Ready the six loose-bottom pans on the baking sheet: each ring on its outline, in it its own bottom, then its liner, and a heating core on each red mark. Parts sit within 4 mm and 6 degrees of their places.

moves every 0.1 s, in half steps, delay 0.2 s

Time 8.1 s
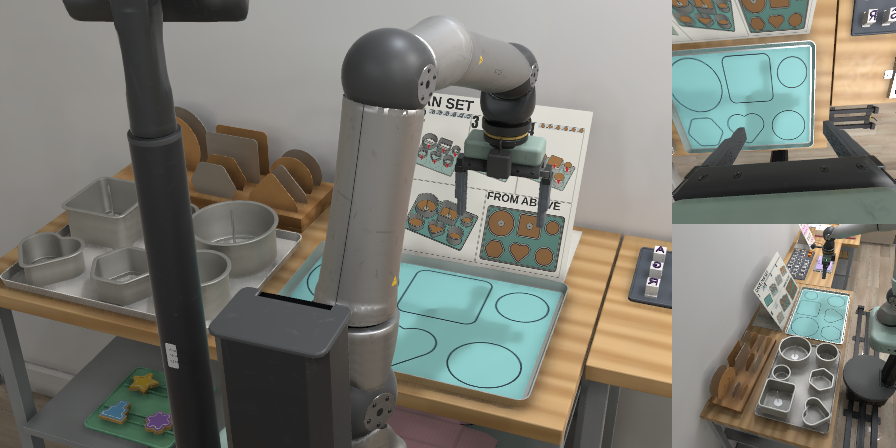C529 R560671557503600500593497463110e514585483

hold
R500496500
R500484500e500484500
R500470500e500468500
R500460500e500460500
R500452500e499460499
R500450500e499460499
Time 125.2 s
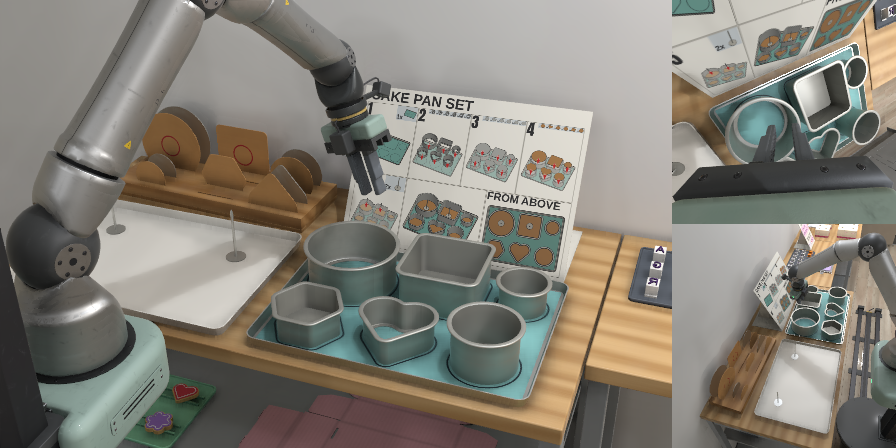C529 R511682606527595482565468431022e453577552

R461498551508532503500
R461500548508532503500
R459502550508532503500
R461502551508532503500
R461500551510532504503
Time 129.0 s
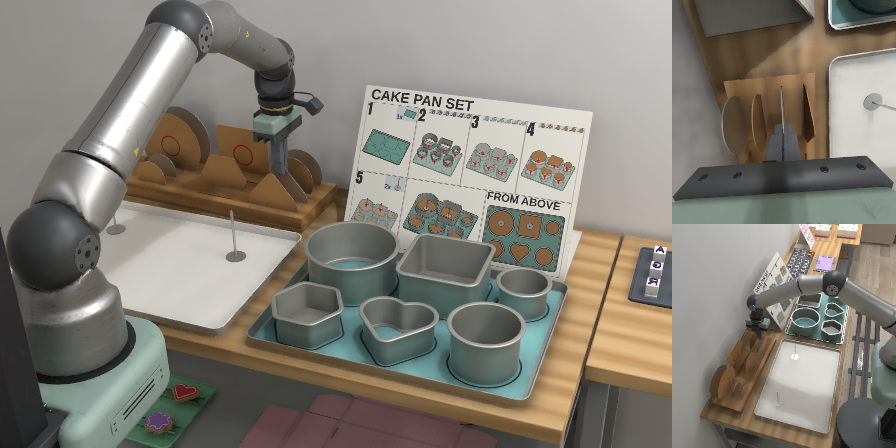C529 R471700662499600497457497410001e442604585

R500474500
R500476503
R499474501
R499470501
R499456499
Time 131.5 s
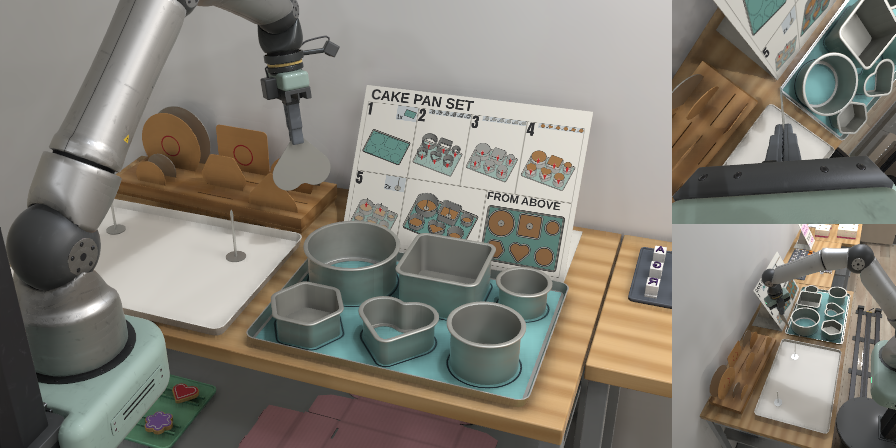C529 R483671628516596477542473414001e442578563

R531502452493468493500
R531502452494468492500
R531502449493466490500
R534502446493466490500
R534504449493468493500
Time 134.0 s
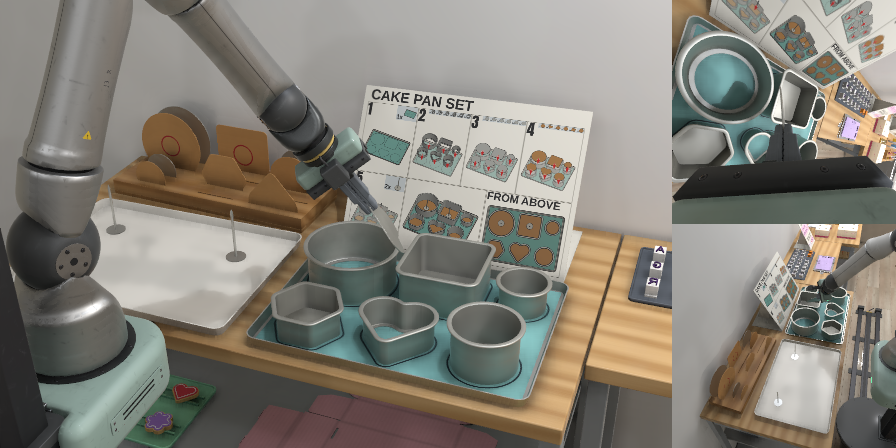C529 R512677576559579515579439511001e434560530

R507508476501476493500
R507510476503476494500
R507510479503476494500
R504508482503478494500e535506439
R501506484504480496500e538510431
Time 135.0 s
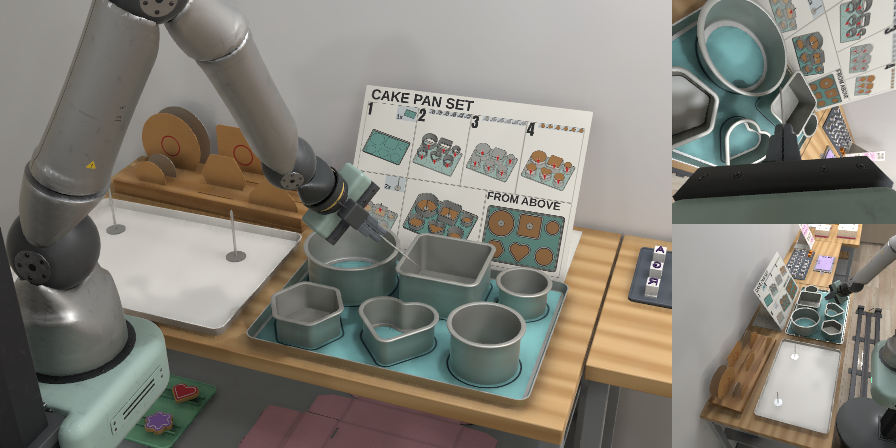C529 R514682565555571543561430537001e453566494

R504512470506470491500
R504512467506468491500
R503510466507466490500
R503514466507466490500
R501516465506468491500
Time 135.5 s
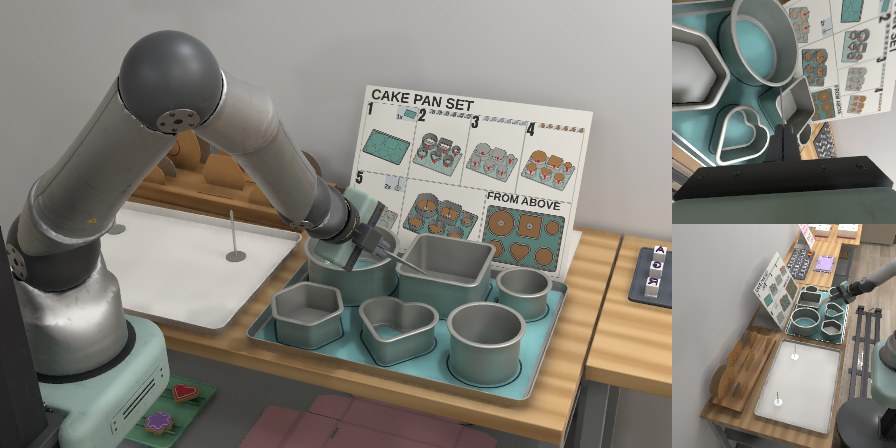C529 R515685555544564563541423549001e460586458

R500518466504472493500
R503520466506476494500
R503526469504484496500
R503532472501492499500
R503528480500496500500
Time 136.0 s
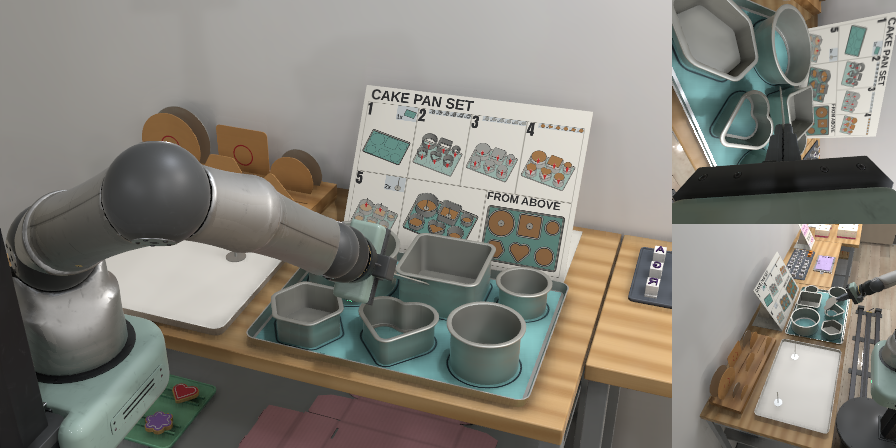C529 R516690546532558575523419553001e457602441

R504520487
R500512494
hold
R500500500
hold
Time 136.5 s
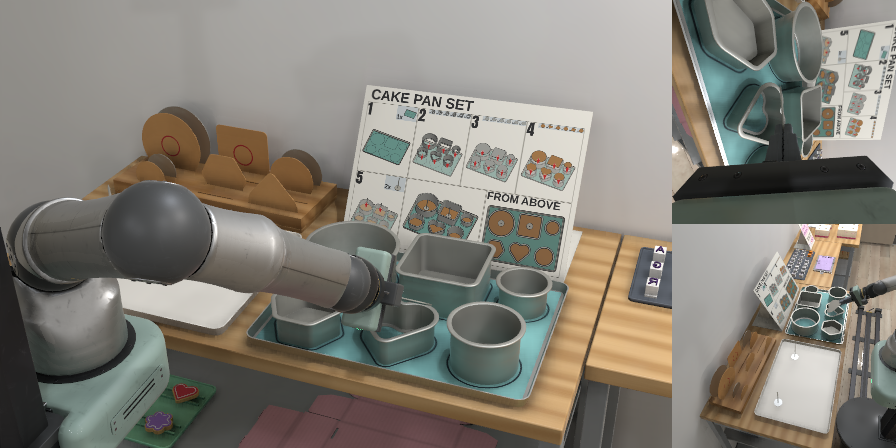C529 R516695542530558576522418554001e457606439

hold
R503506500497500500500
R504510501
R504512501
R501514499499500499500
R501514499
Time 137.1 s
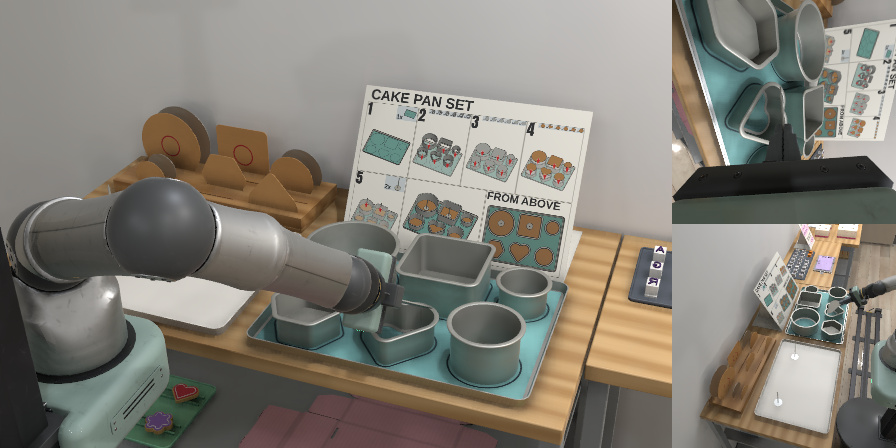C529 R517696543530559575522419555001e459606440

R500514500
R501512499
R500510500
hold
hold
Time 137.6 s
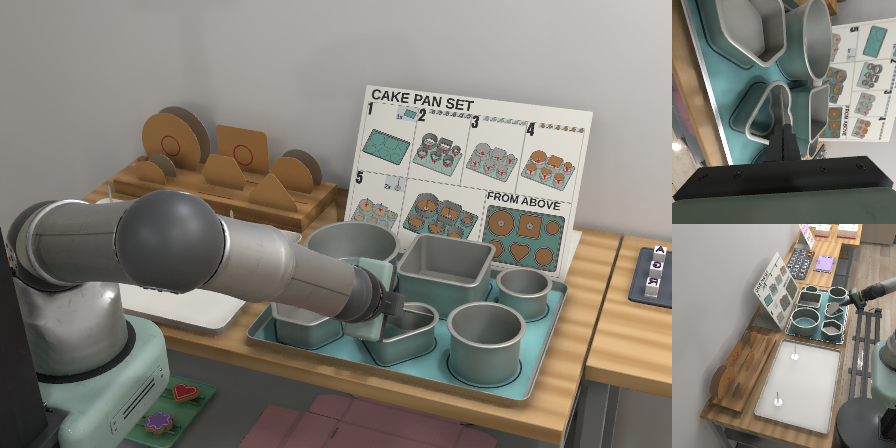C529 R517700542530559575522419555001e460609439

hold
R500506500
R499514499500500503500
R499516499
R499516501
R499516501
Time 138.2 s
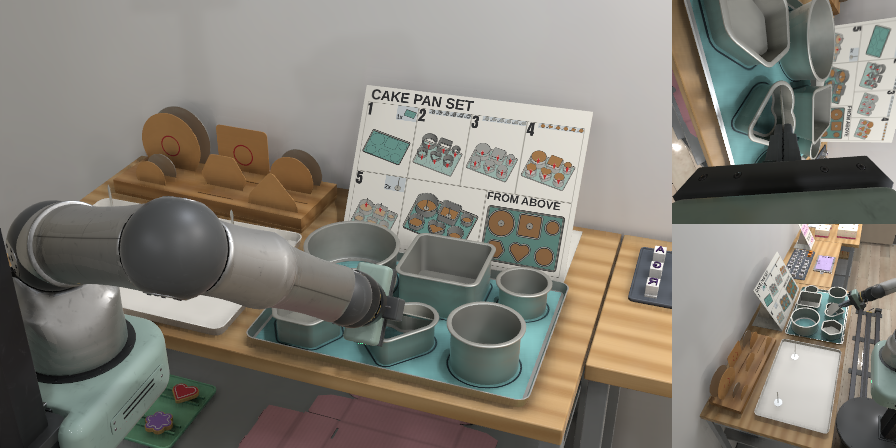C529 R517703542530560575523420555001e461611439

R499516501
R500516500
R500514500
R500508500
hold
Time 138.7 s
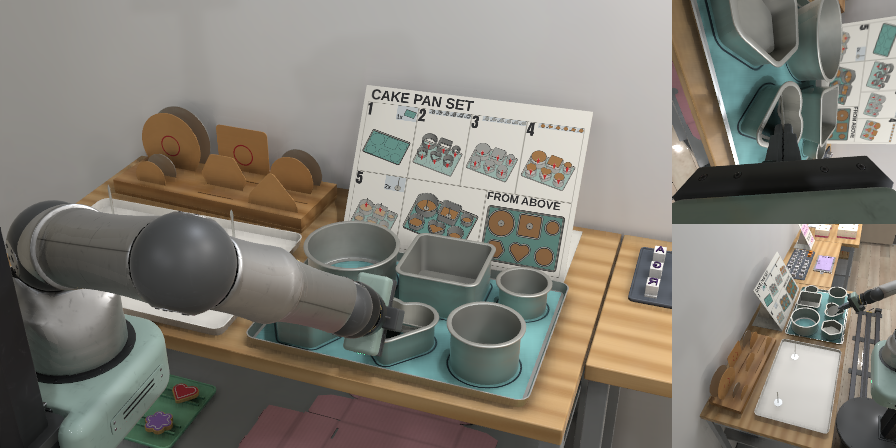C529 R517707542530560575523420555001e463615438

hold
R501502501499502499500
hold
R500504503501502499500
R500506503
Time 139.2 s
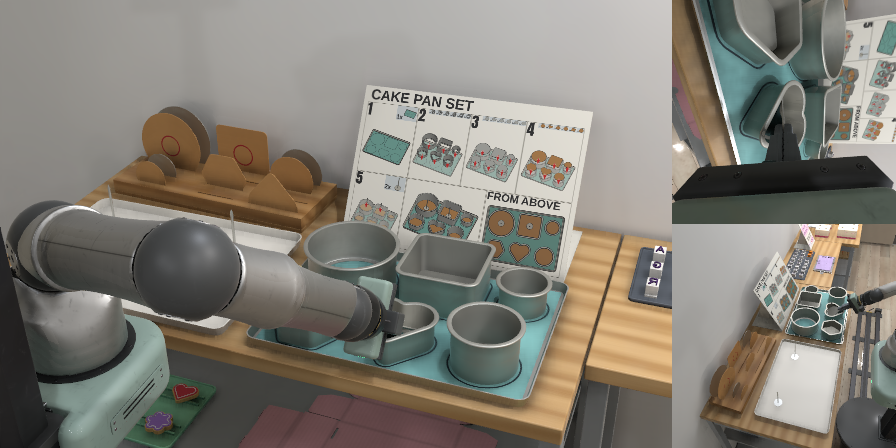C529 R517708543531560574523420556001e464616438

R501504501
hold
hold
R500500500499500501514
R500500500497500500508
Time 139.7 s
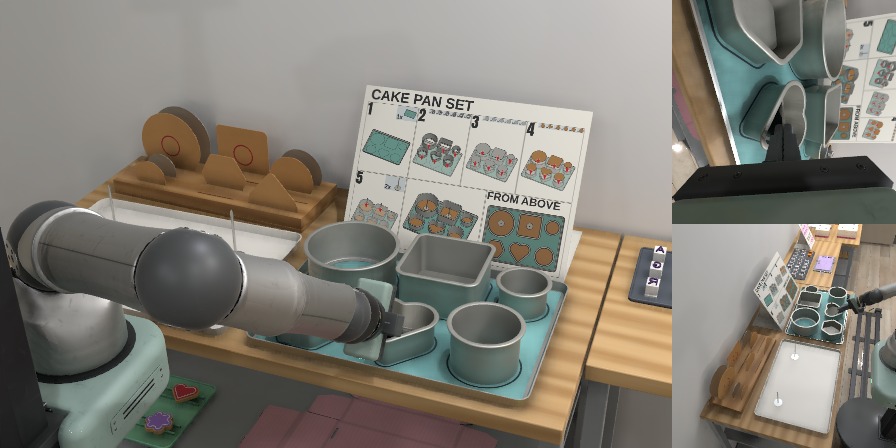C529 R517709543531559574523419555001e464618438

R500500500499500499500
hold
hold
hold
hold
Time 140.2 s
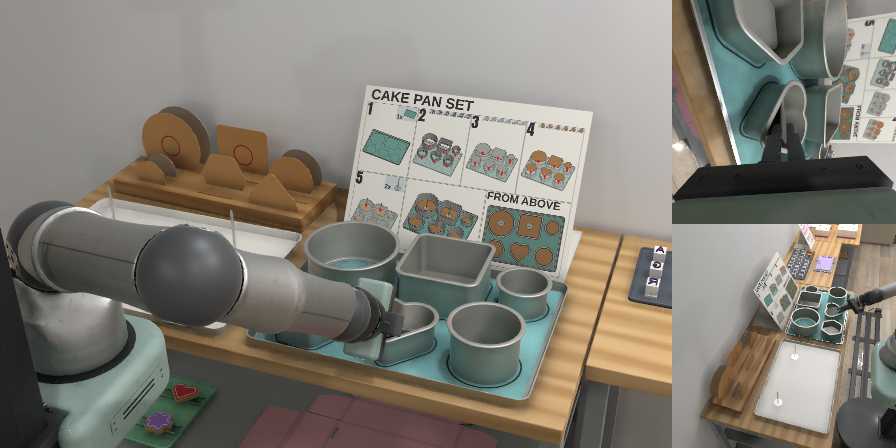C529 R517709543531560574523420555008e464617438

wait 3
R500500500497500503500
R500500500490500504503
R500502500484500507500
R499504499480500509504
R499504496477500509500
R499502496479500510500
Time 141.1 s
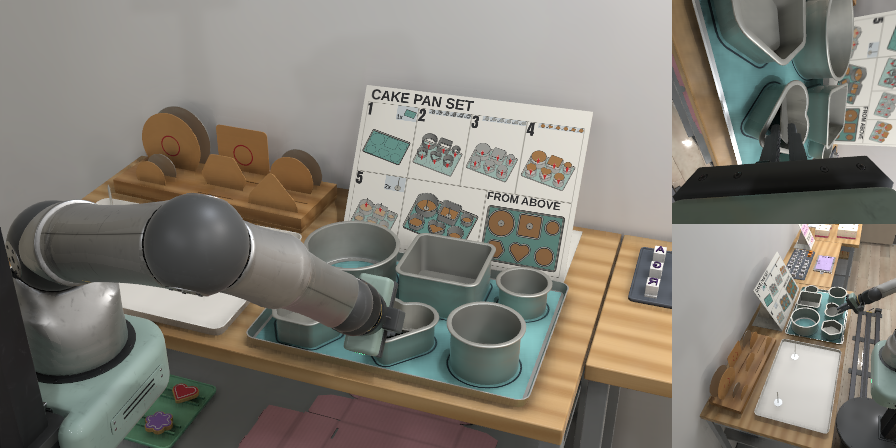C529 R517709543529567568526426562013e468605448

R499500496483500509500
R499496496486500506500e503446568
R497488492492500503500
R497482489497500500504
R496480484499500501500
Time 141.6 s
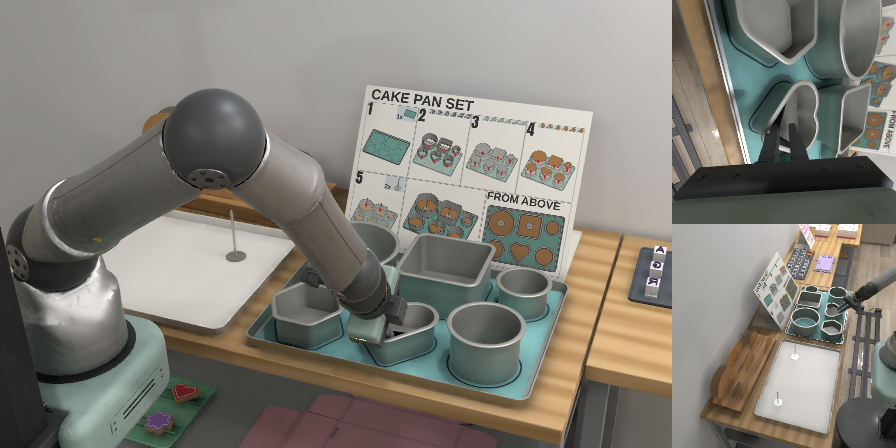C529 R516709542524579556530439573013e469589466

R494476486496500501500
R493470490490500504500e475442562
R494464489486500506504
R497460492484500507500
R496462490484500507500
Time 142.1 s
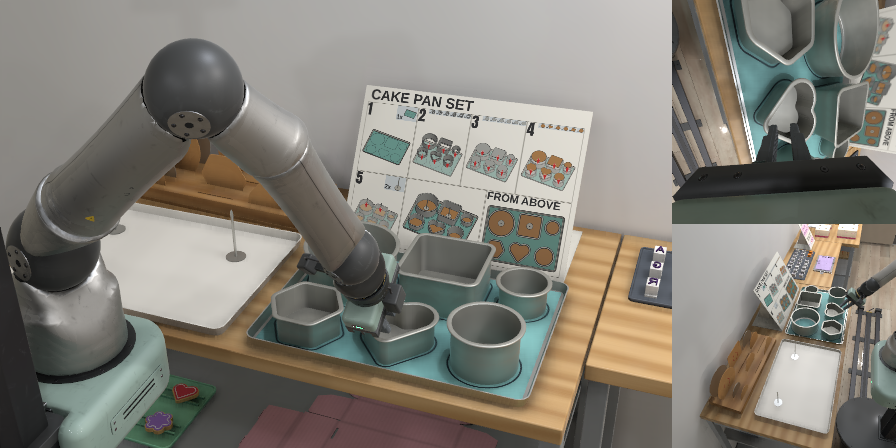C529 R515700538522583551532445577021e462576478

R496470493489500506500
R497480494493500504500
R501492496496500501500
R500498500497500500504
hold
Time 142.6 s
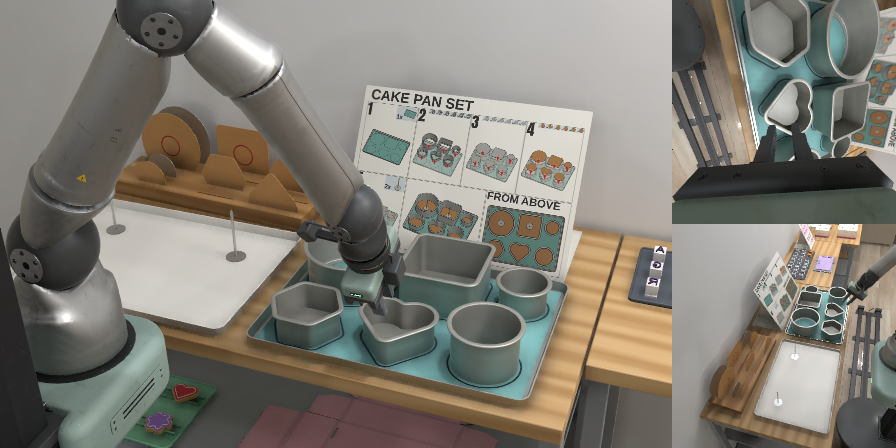C529 R514693536518589543534454582021e455567493

hold
R500502500500500500497
hold
hold
hold
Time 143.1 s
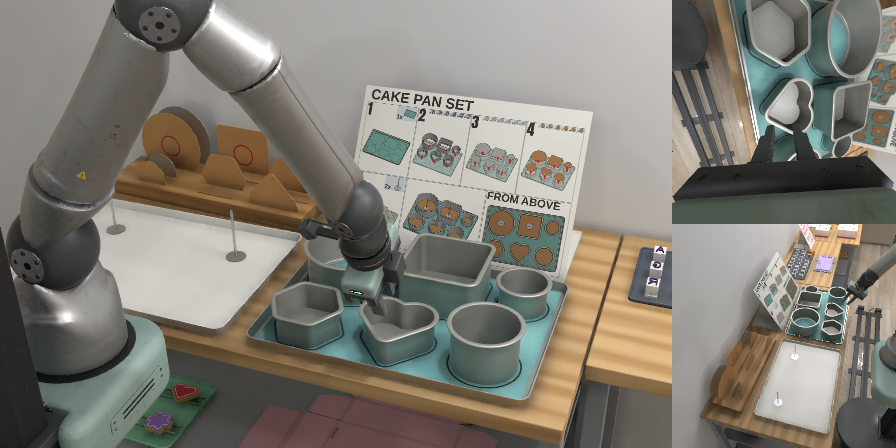C529 R514694536518589542535454582022e455567494

R501498501
R503498506503502500500
R509496511503508500500
R516494518503514500500
R521490530506520500500e502498521
R526488537507526499500
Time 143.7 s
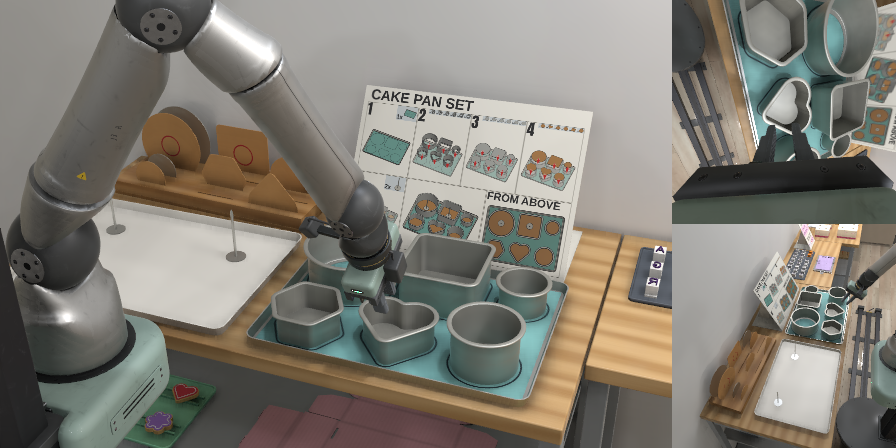C529 R516693538521588543539453579022e455567495

R528484542508530500500
R533482547511536500500e502498530
R534480551513542501500
R531480556514544503500
R527478558516548504500e499498535
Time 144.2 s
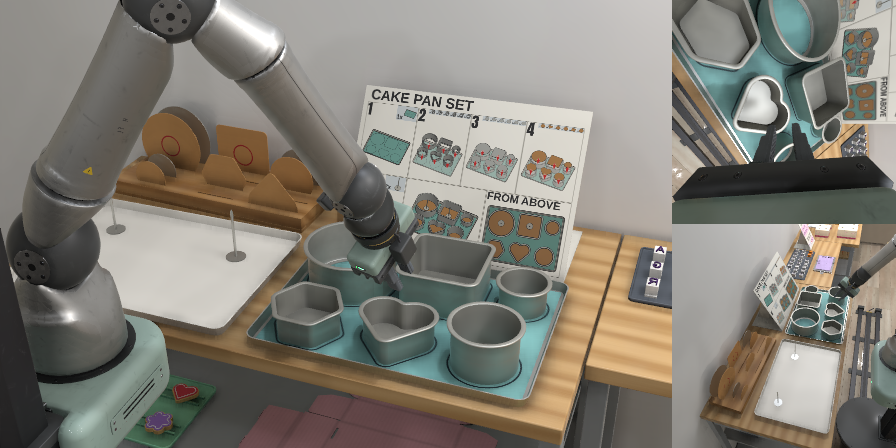C529 R524688551534584542562446557022e456566503

R524476561517552506500e495496542
R517476565518556507500
R509478562521558510500
R499480561521558513500e486496548
R488484564521560515500e482494555
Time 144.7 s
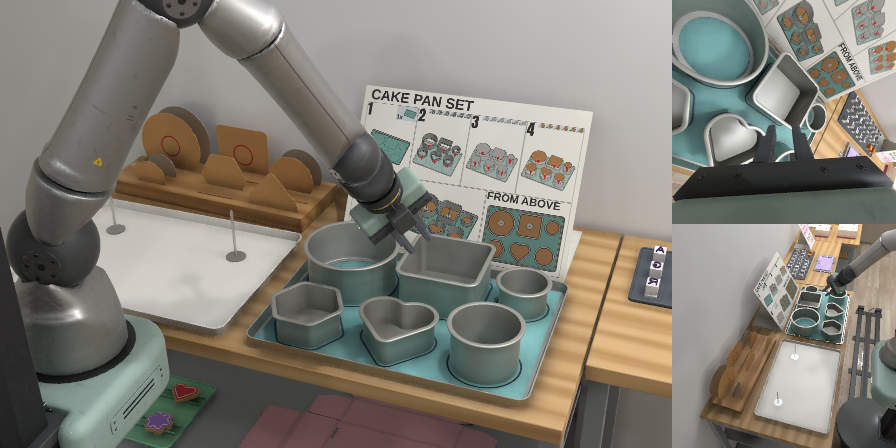C529 R530683566547581536582445515022e455566513

R473486567521560518500e480496548
R466490560521560521500e479498544
R454494558519562524500e478498545
R444496557516562527500e476498547
R434498555514560525500
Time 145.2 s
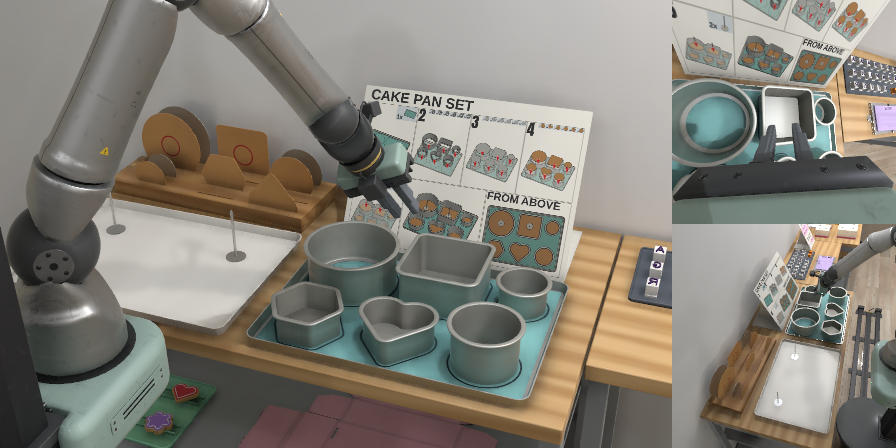C529 R524679584550583523582463456022e449565527

R422500556513558527500e473500541
R411500556510554530500e470500538
R406498553509550531500
R401498549507546530500e472498531
R403498547506542528500
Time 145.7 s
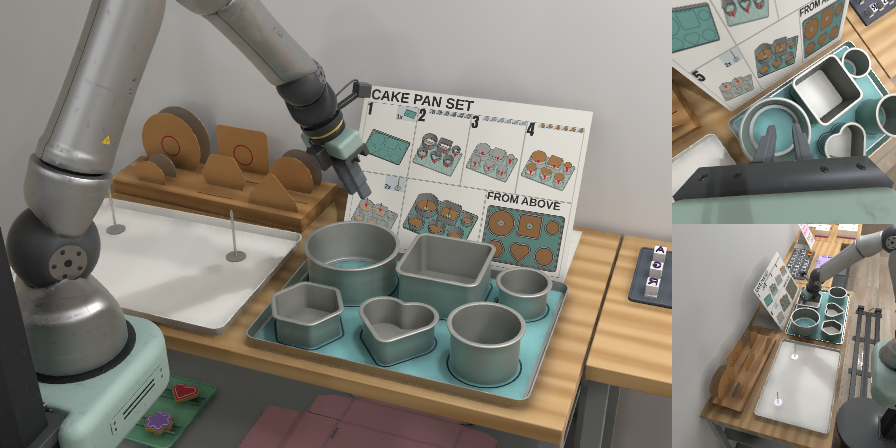C529 R503678599536593509550489414022e442564537

R401496546504536527500e473500524
R408494539504530527500e473500521
R418492534502526524500
R429492529500522520500e483500514
R442494522500516517500
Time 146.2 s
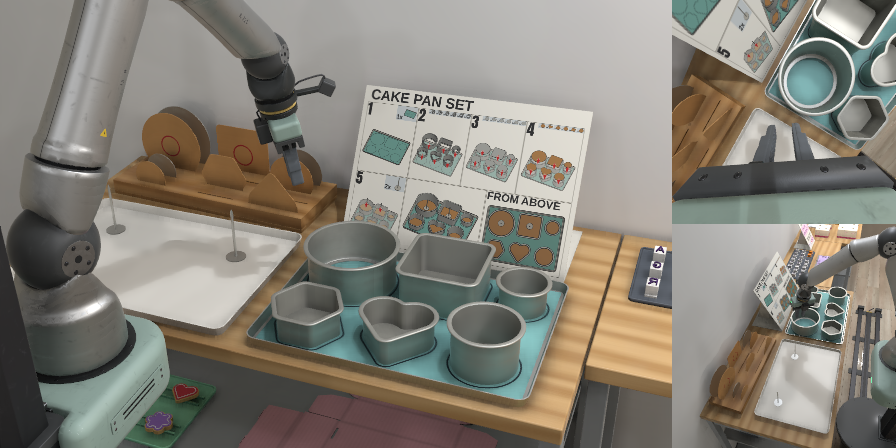C529 R476677611513599505517502402022e434564544

R453494516500512514500
R472496511500508508500
R487498504
hold
R500500500501500501500
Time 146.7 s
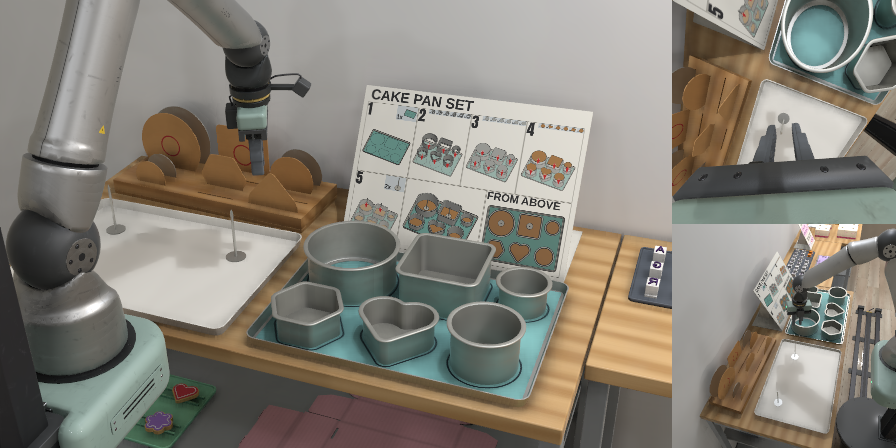C529 R463675616501600503504503400022e432564545

hold
hold
R503502511500502500500
R506504528500506500500
R512506545500510500500
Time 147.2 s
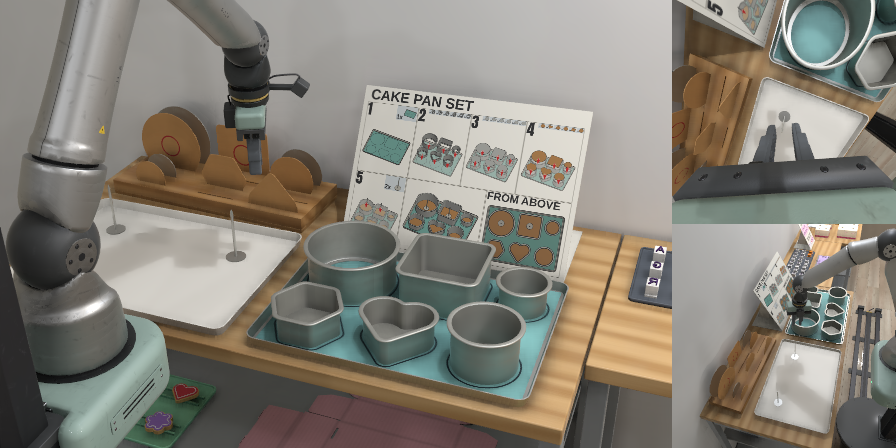C529 R464675616501600504504504400022e432564546

R516508561500514500500
R519508575500518500500
R520508585500520500500
R520508590500522500500
R520508596500522500503
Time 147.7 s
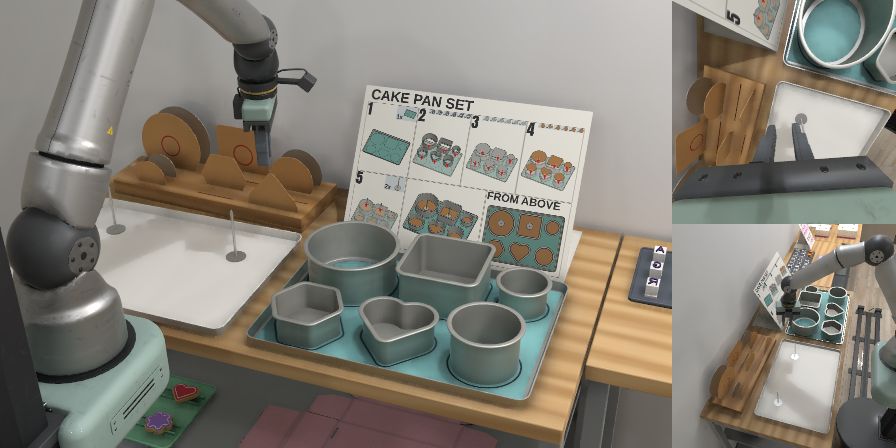C529 R468677635501600503488503401022e436573559

R522510597501522499500
R522510595501522499500
R523510590501522499500
R523512588501520499503
R523522579501518499495
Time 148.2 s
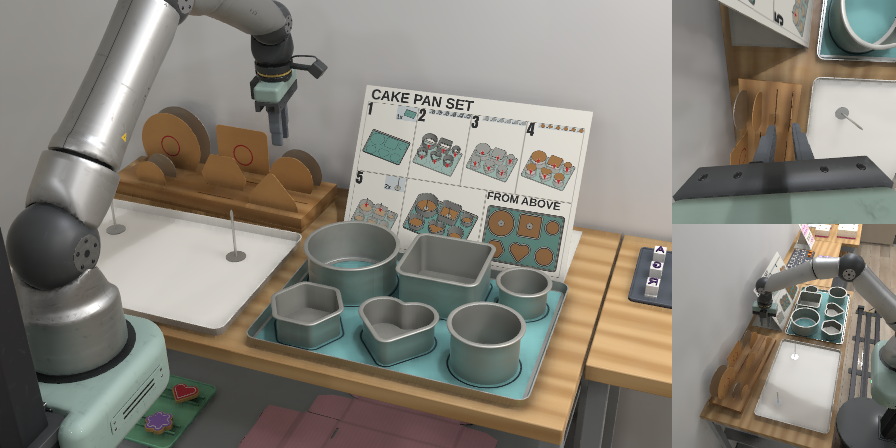C529 R473680658501600503469503405023e439592579

R523534571500516500500
R519544552
R513548535503502500500
R507542518
R504538510
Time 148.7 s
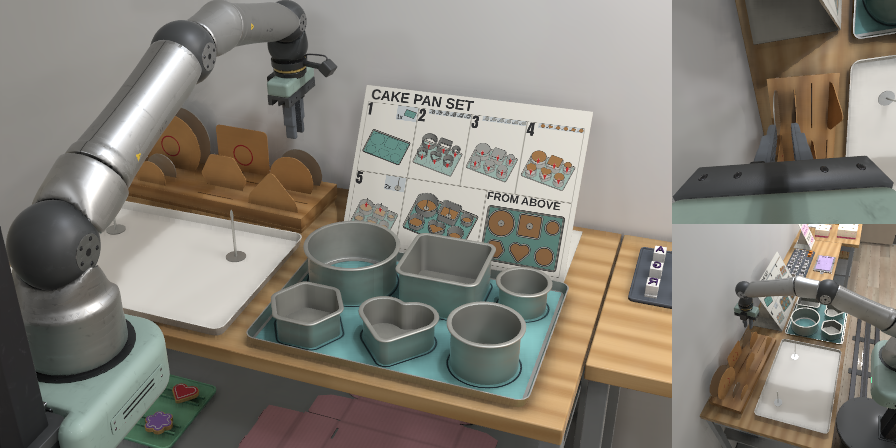C529 R479689677502600502457502410020e442619592

R501534504
R500530503
R499526501
R499520501
R499510501
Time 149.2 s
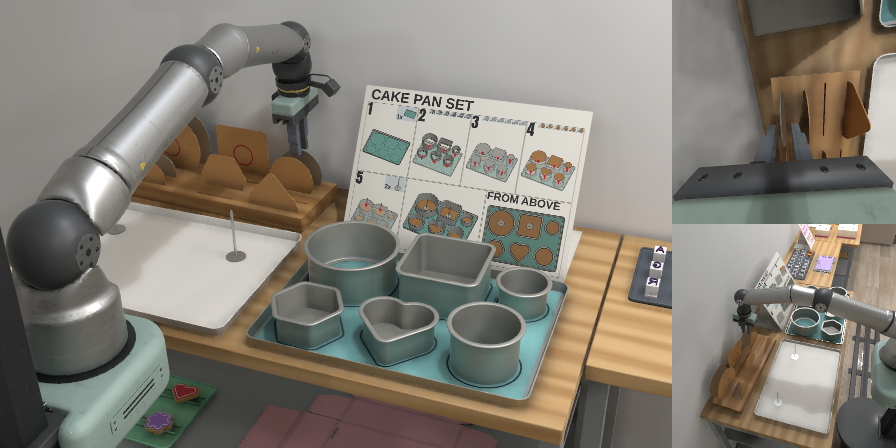C529 R479698679502600503457503410020e443625593

hold
hold
R499500501500500500492
R499500504500500500480
hold
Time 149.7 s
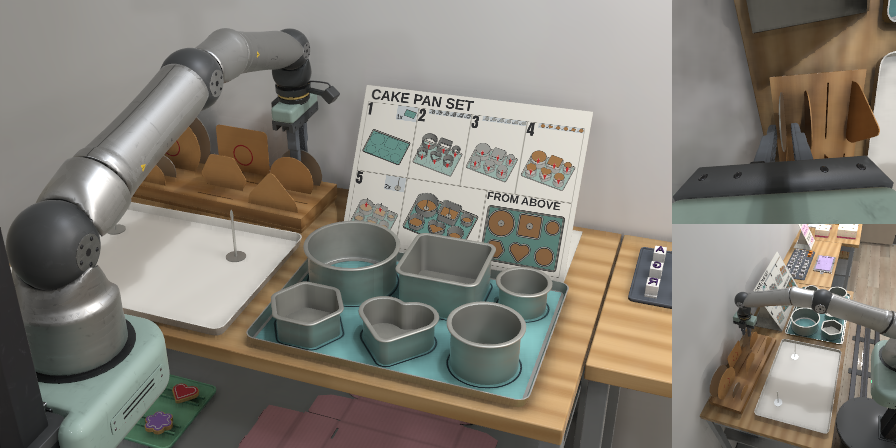C529 R479700679502600503457504410018e443625594

hold
hold
hold
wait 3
R500500503
hold
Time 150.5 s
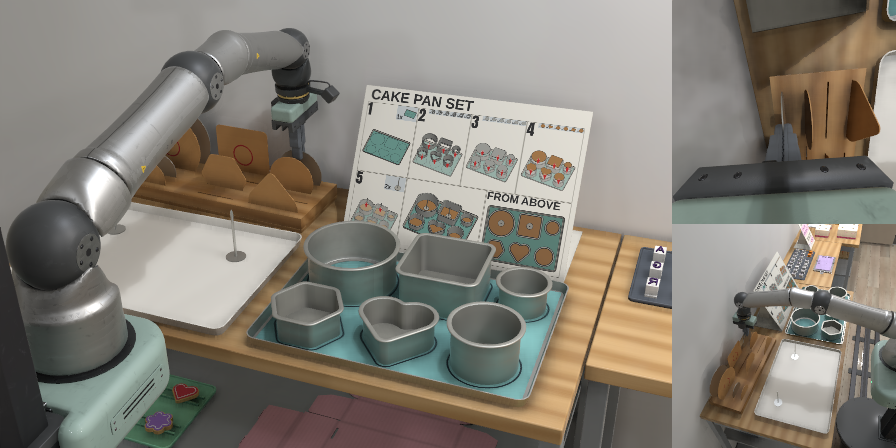C529 R479700679502600503457503410001e443627594

R499500504501500499500
hold
R500500503
R500498503
R500490503
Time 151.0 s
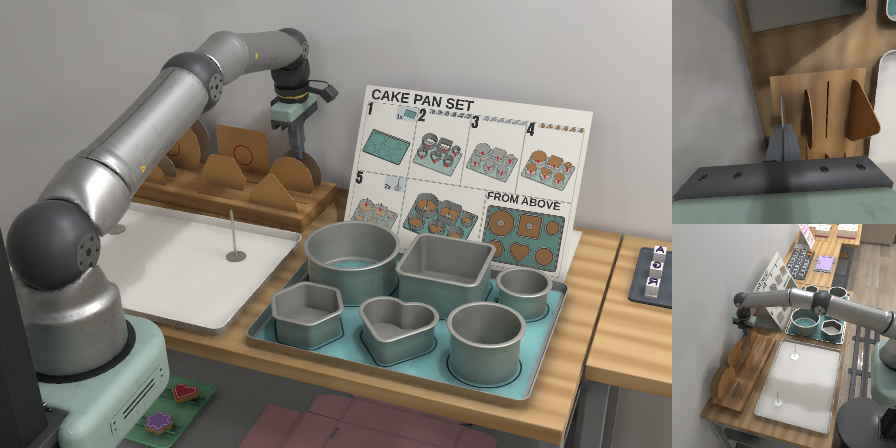C529 R479700679502600502457503410001e442627594

R500480503
R501472504
R501472504
R500472503
R499466501506500497500
R497456497510500496500
